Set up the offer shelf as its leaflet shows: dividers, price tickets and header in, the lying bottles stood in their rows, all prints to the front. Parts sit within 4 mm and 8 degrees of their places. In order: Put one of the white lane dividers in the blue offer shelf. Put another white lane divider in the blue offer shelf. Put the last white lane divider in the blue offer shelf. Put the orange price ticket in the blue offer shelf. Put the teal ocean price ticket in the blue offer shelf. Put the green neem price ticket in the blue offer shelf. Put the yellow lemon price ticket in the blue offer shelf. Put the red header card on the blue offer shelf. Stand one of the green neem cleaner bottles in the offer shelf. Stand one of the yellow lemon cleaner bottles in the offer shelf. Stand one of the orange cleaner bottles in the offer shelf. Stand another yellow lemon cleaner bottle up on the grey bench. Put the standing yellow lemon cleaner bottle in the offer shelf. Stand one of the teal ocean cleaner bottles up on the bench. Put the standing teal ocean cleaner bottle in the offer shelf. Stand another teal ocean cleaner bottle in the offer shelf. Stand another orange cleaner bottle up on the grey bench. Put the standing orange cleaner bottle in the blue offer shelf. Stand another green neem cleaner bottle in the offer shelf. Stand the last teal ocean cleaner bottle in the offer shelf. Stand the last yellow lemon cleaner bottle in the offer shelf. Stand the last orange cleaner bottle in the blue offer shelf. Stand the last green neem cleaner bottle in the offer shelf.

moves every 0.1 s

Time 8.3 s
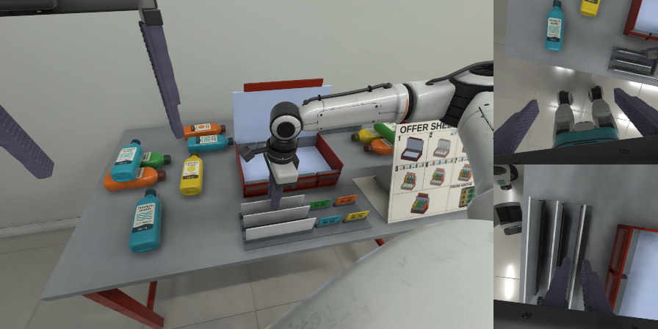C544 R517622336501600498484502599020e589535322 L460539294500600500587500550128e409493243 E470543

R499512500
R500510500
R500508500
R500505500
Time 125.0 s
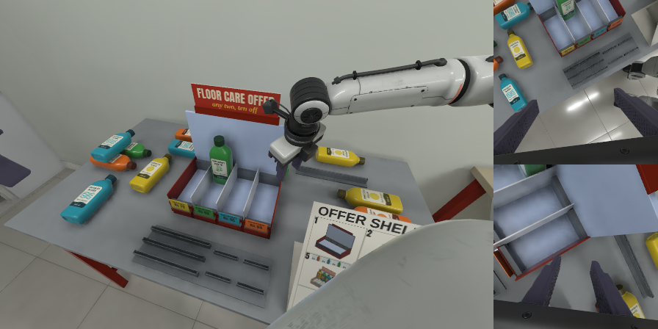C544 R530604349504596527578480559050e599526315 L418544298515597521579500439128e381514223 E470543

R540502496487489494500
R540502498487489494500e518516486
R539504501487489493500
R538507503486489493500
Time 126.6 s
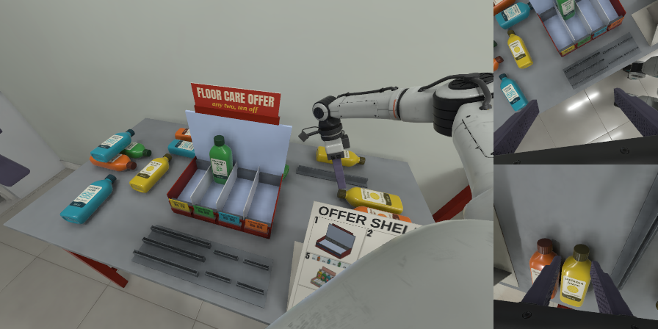C544 R581632362535587467531522592050e588539323 L418544298515597521579501439128e381513223 E470543

R500507502
R500502501
hold
hold
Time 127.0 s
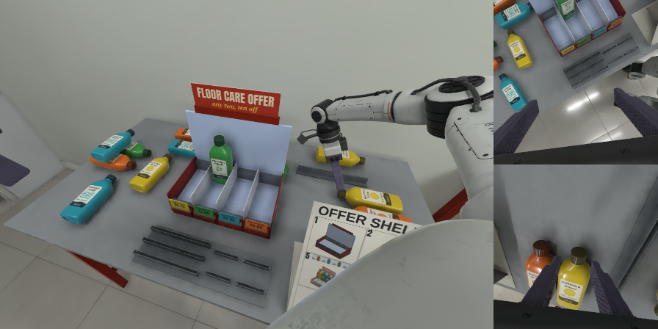C544 R581634363536588467530522593050e587540324 L418544298515597521579501439128e381514223 E470543

R501502500500500500495
R502505499
R503510498
R504514498501500500505
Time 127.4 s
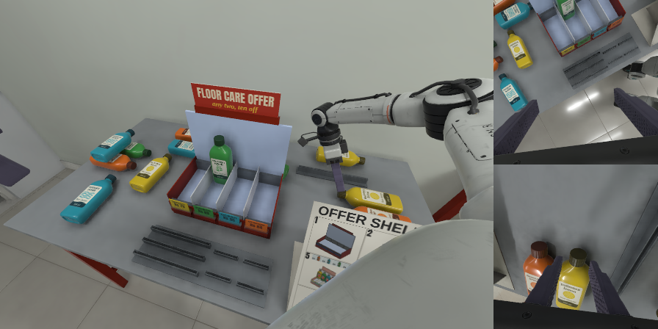C544 R582637362536587467530522593045e587541324 L418544298515597521579500439128e381514223 E470543

R505518497
R507519496
R507518496
R506515496
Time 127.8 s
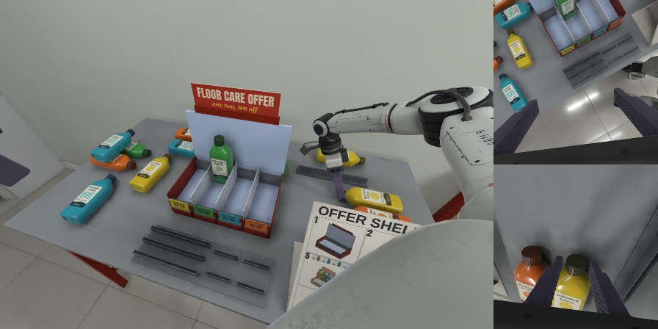C544 R585645361536588468530522593045e587544323 L418544298515597521579500439128e381514223 E470543

R504510497
R503506498
R501503499
hold
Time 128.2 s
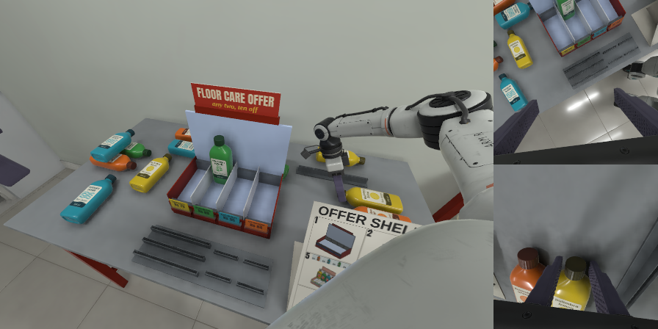C544 R586647360536588468530522593045e588546323 L418544298515597521579500439128e381514223 E470543

R500500500
R500500500500500500460
R500500500500500500460
R500500500500500500460
R500500500500500500465
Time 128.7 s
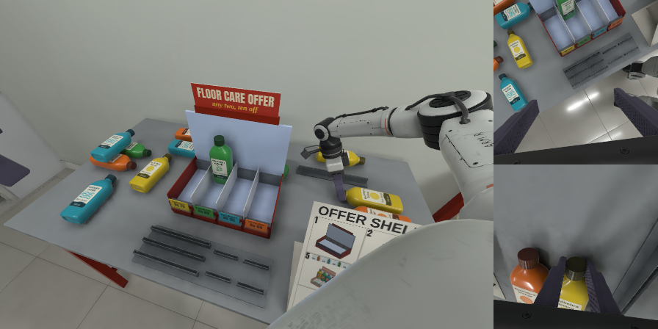C544 R586647360536588468530522593033e588546323 L418544298515597521579500439128e381514223 E470543

hold
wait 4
R501497500500499502500
R501494500501499504500
R502488499502500507500
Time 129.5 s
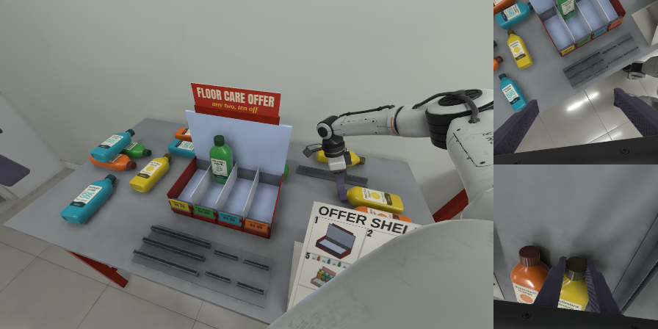C544 R586645360533589469529522593033e590545322 L418544298515597521579500439128e381514223 E470543

R503483498503500510500
R505479498504500513500
R506477498504500514500
R506477498504500515500
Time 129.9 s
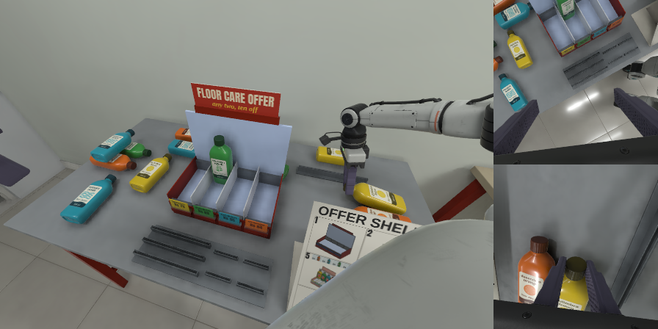C544 R588636359514596475524521595033e603541312 L418544298515597521579500439128e381514223 E470543

R506477498504500515500
R505477500504501515500
R504477501504501515500
R502478502504501514500
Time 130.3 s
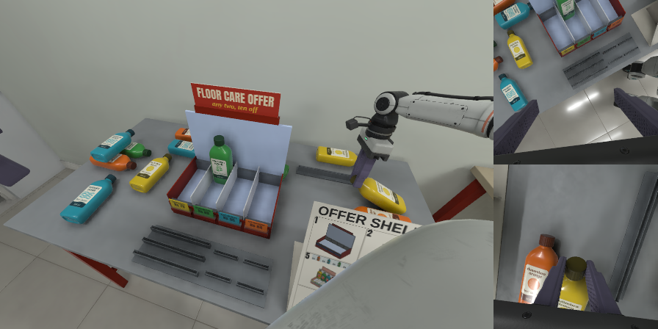C544 R590626359491598482520519596033e614541301 L418544298515597521579500439128e381514223 E470543

R501479502504501514500
R499479503504502514500
R499480504504502513500
R499481504504502513500
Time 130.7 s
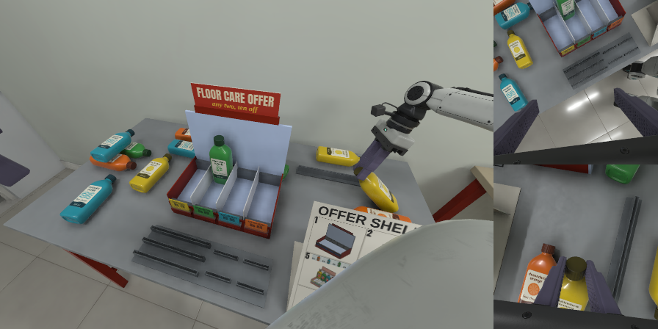C544 R590618361469594489519517597033e619541293 L418544298515597521579500439128e381514223 E470543

R499482503504502513500
R499483503505502513500
R500485502505503512500
R503486501505502512500
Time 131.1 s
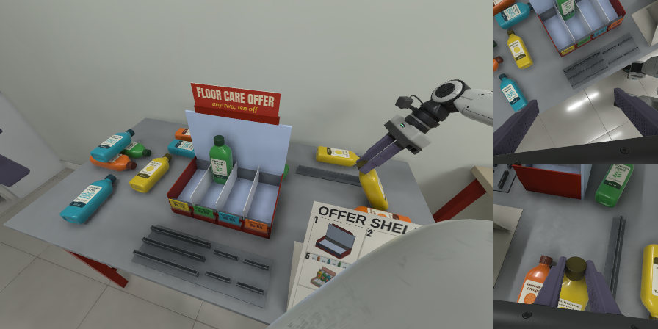C544 R589611362450586498519513597033e622543288 L418544298515597521579500439128e381514223 E470543

R505487499505501513500e504507489
R509489497505501513500
R511489496504501513500
R510485494503498511500
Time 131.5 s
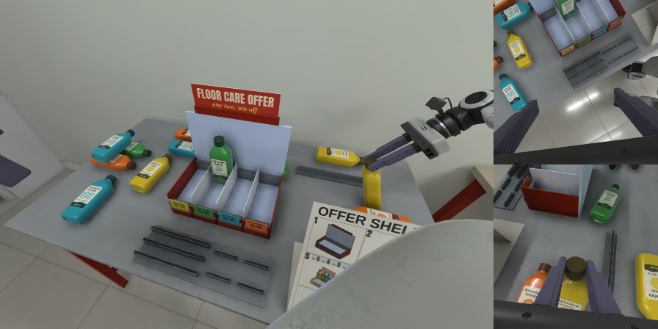C544 R593607361433574505518510598033e624546283 L418544298515597521579501439128e381514223 E470543

R505480494503495509500
R497473495502490505500
R490468496501486502500
R487467497500486500500
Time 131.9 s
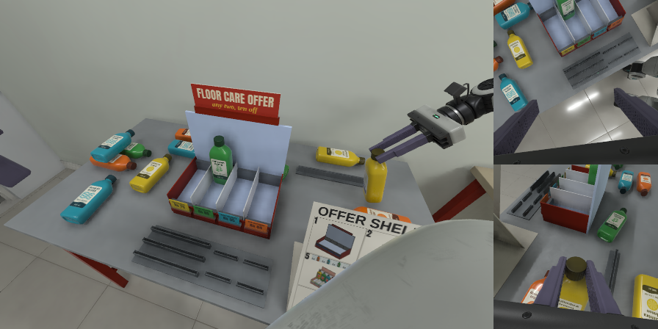C544 R591595358428569495501508600033e623544286 L418544298515597521579500439128e381514223 E470543

R488471496500489500500
R491479497500492501500
R494487498500495501500
R497494499
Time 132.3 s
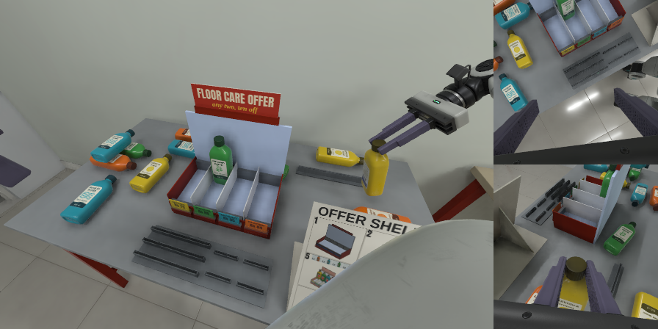C544 R588588357428568487490508599033e620542291 L418544298515597521579500439128e381514223 E470543

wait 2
R500498500500500500500
hold
R496497499501499500500
R491495497501498500500
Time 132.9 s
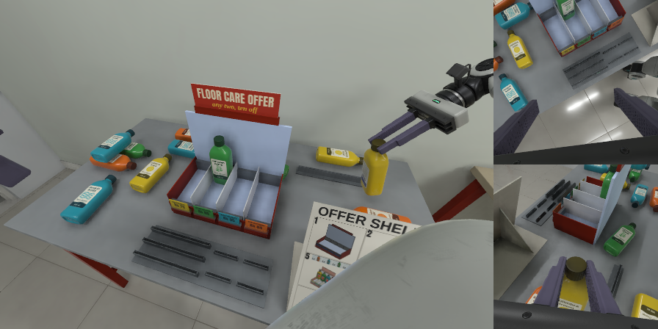C544 R587587357428568487490508599033e621542291 L418544298515597521579500439128e381514223 E470543

R482490495501496499500
R474486493501494499500
R466482492501492500500
R462480491501492502500
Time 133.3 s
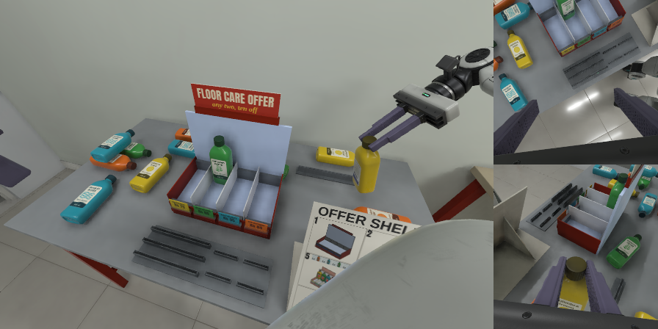C544 R576582355430569482481506598033e621542290 L418544298515597521579500439128e381514223 E470543

R460479491500494502500
R461480491500496502500
R460480491500498503500
R459481492500500503500
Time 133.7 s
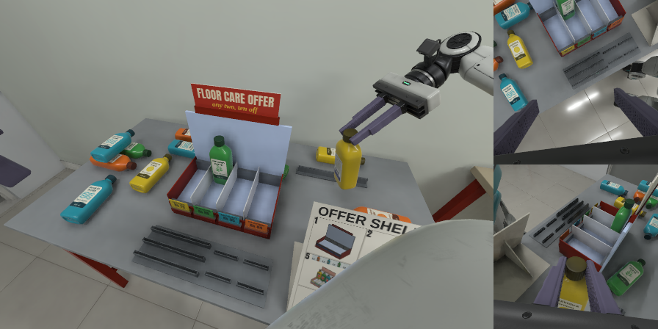C544 R559574351429566478475505597033e620541291 L418544298515597521579500439128e381514223 E470543

R457486494500502503500
R455492496500504503500
R454496498500507503500
R455498499500509503500
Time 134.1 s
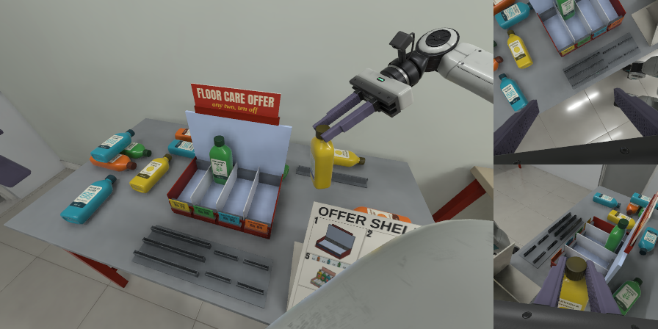C544 R539571349424563482480504598033e620541292 L418544298515597521579500439128e381514223 E470543

R456499499500511503500e500504499
R455499500500512503500
R455498501500514504500
R457498501501516503500
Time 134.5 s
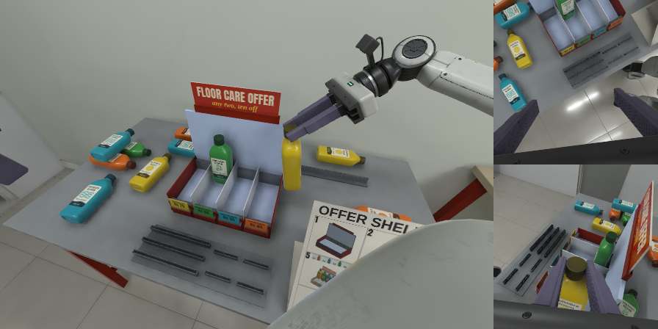C544 R519570348419559496497503600033e620541291 L418543298515597521579500439128e381513223 E470543

R460499501501517502500
R462498502501517503500
R464498504501517503500
R467499505500517502500
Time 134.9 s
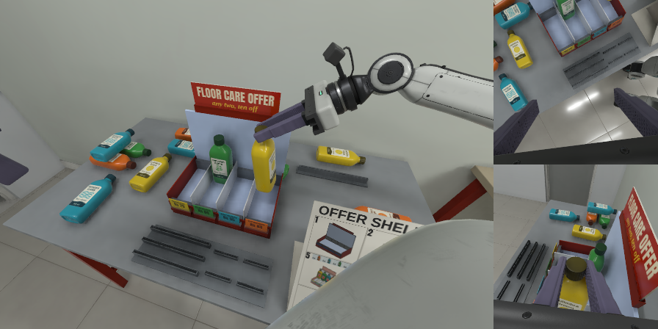C544 R502570349419556518523502597033e619540294 L418543298515597521579500439128e381513223 E470543

R469498505501517502500
R470498505501516503500e484490522
R470497506501516503500
R470498506501517502500e472484531
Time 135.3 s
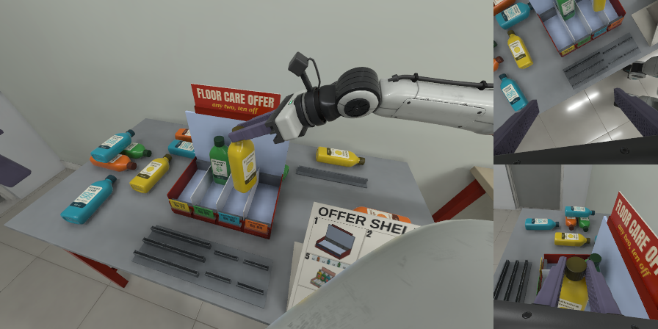C544 R489571351424553538546502589033e612538304 L418544298515597521579501439128e381514223 E470543

R470498506501517501500
R471495508502517501500
R472497507502517502500
R473497508502517502500
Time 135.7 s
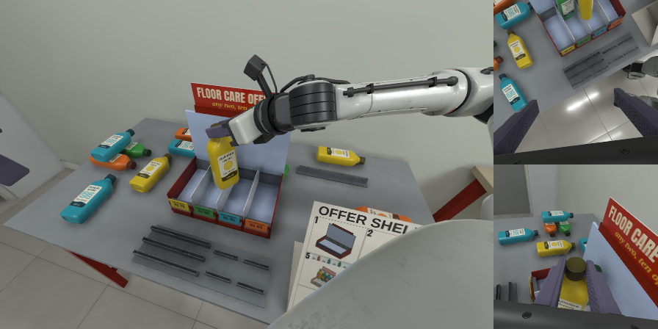C544 R476570354436551557567501574033e593531319 L418543298515597521579501439128e381513223 E470543

R473497508501517502500
R473497509501517501500
R474498509501516501500
R475497510502516501500
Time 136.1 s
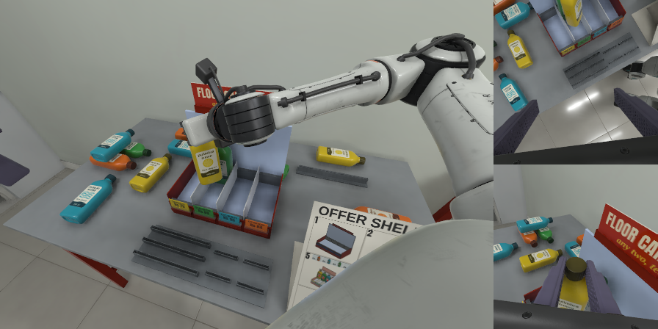C544 R464570358452549573584500555033e567528329 L418543298515597521579501439128e381513223 E470543

R476498509502517501500
R475498508501517501500e442497501
R479499509501516501500
R485499510501516501500
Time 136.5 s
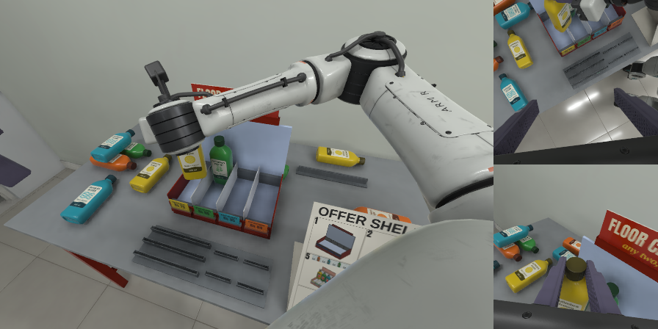C544 R454570363472547584595500531033e542528330 L418544298515597521579501439128e381514223 E470543

R492500512501516500500
R497499513501516500500
R501500513501516500500e472501491
R502499513501516501500
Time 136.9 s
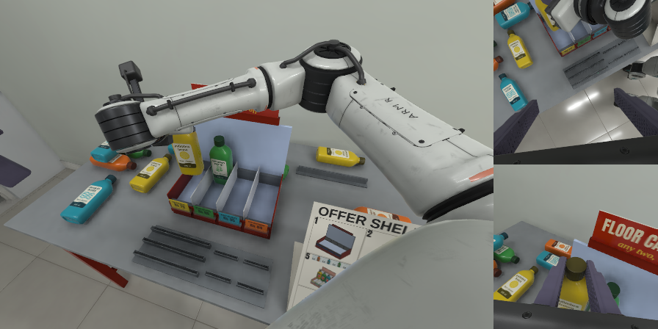C544 R452571368494547588600500507033e527529326 L418544298515597521579500439128e381514223 E470543

R503500517501513501500
R504502522501509500500
R506503523501504500500
R506503521
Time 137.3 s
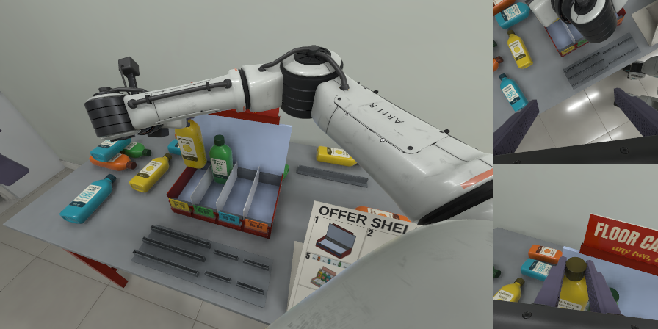C544 R454571377507546589600500492033e522531325 L418543298515597521579500439128e381513223 E470543

R505502515500500500500
R503501508
R501500503
hold
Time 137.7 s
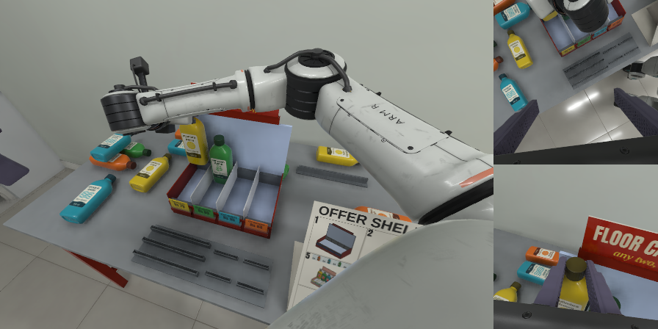C544 R455573382507546588600500492033e523532325 L418543298515597521579500439128e381513223 E470543

hold
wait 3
R500497499
R500497498501500500500
hold
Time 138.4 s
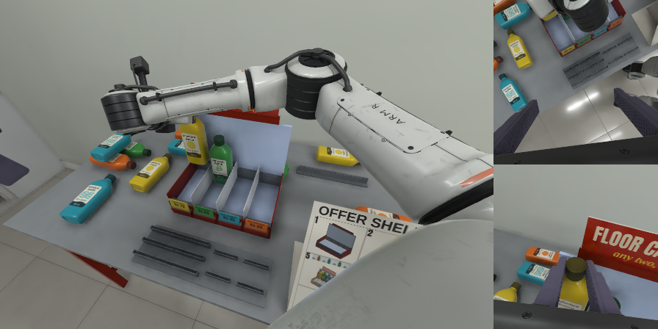C544 R455572382507546589600500492033e523531325 L418543298515597521579500439128e381513223 E470543

hold
hold
R501502502
R501506504501501501500
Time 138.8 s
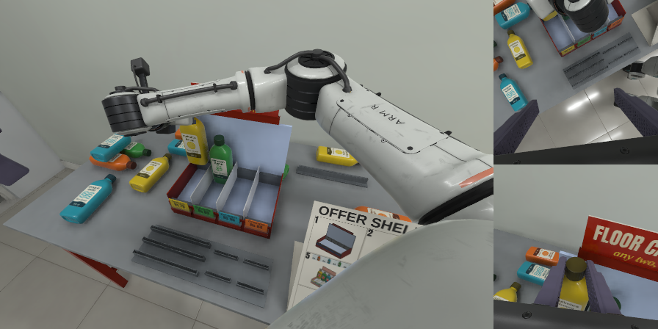C544 R456573382507546589600501491033e523532326 L418543298515597521579500439128e381513223 E470543

R502513504e498505500
R501519503501501500500
R501523502501501500500
R500524500
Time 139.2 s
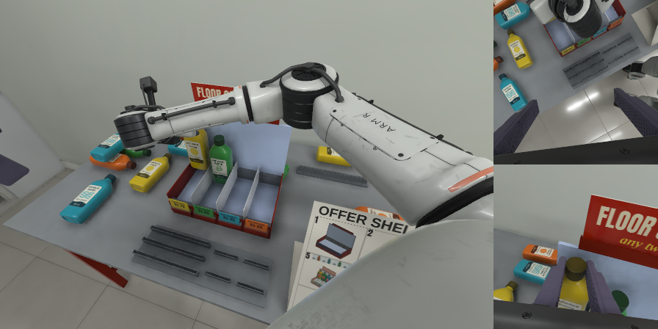C544 R456582384509544589599502490033e522536325 L418543298515597521579500439128e381513223 E470543

R500524499
R500523498
R501519499e498508499
R501515499
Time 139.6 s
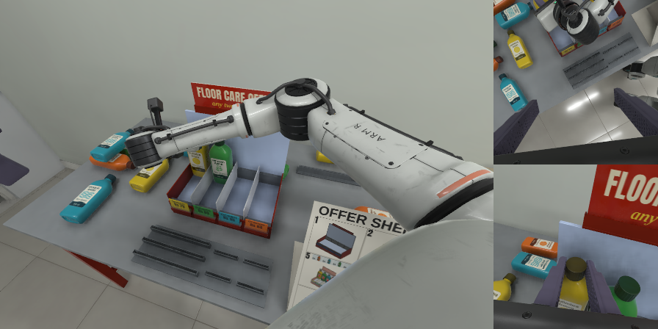C544 R456592384508544589599501490033e521542325 L418543298515597521579500439128e381513223 E470543

R500509500
R500505499
hold
hold
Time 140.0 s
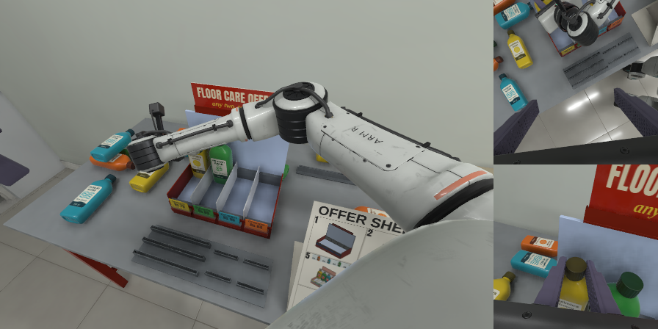C544 R456594384508544589599501490033e521543325 L418543298515597521579501439128e381513223 E470543

R500502500
hold
R500503500500500500518
hold
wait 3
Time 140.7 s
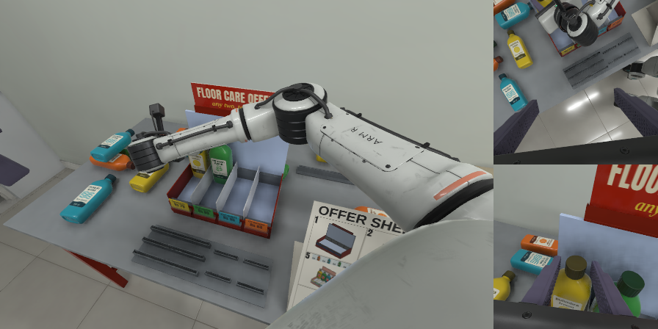C544 R456595384508544589599501490051e521543325 L418543298515597521579500439128e381513223 E470543

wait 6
R501500501
hold
R500500500
hold
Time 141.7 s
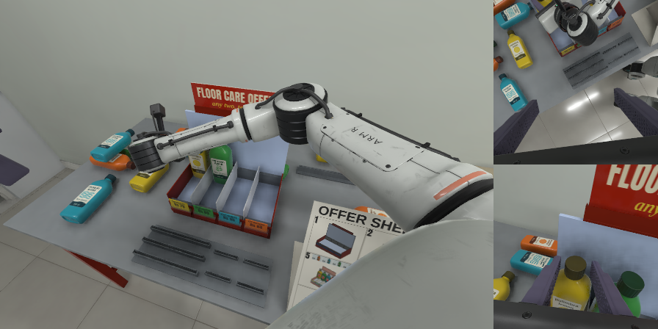C544 R456595384508544589599502490051e521544325 L418543298515597521579500439128e381513223 E470543

R499499499
R499495497
R499489493
R498481485
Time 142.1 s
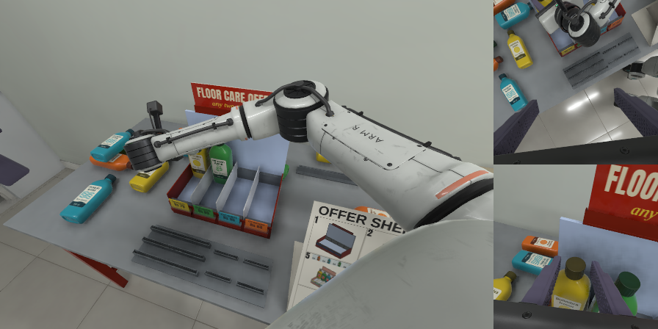C544 R456592382508544589599501490051e521542325 L418543298515597521579500439128e381513223 E470543

R499477479499500500500
R507482477495497497500e509483504 Le500500501
R516491480490495493500
R522498484488493492500
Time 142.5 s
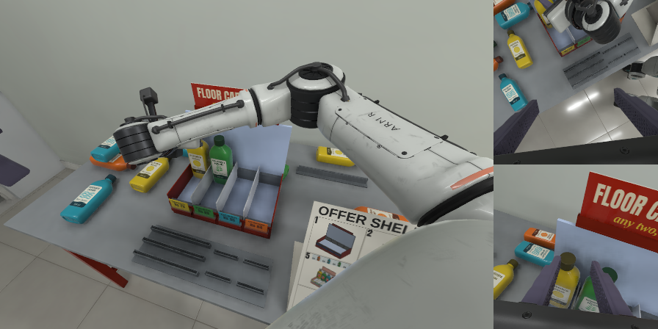C544 R460585372506552585600495496051e525536327 L418544298515597521579500439128e381514223 E470543

R524502487487493491500
R524503487486493491500
R523503486486493491500
R524502486487492491500e525490504
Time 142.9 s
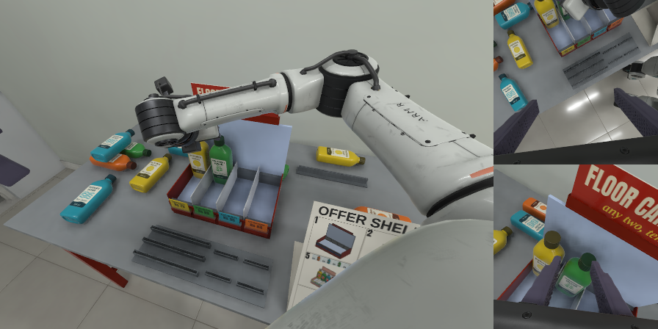C544 R470587366505567574598482510051e537533330 L418544298515597521579500439128e381514223 E470543

R524502487487492491500
R525502487486493491500
R525503487486493491500
R526504487486493491500
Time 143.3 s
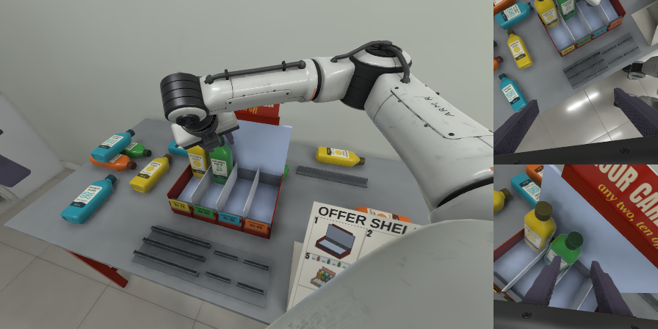C544 R481588360506580560593473526051e548530331 L418544298515597521579500439128e381514223 E470543

R529504487487493491540
R535507486487493491540
R540510487487493492540e533499497
R544512489487493492538
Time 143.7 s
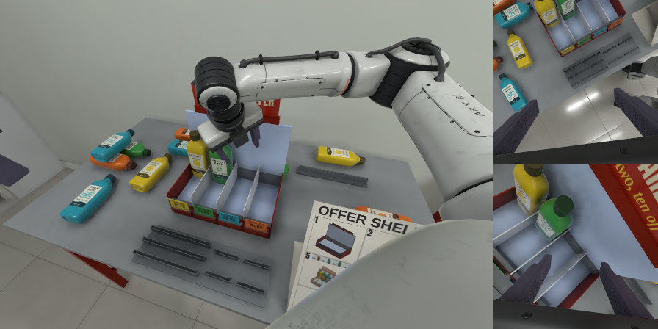C544 R497590355511589544585469542090e561529331 L418543298515597521579500439128e381513223 E470543

R546513490488494492500
R547514490489495493500
R548516490490495493500
R548516490490495493500
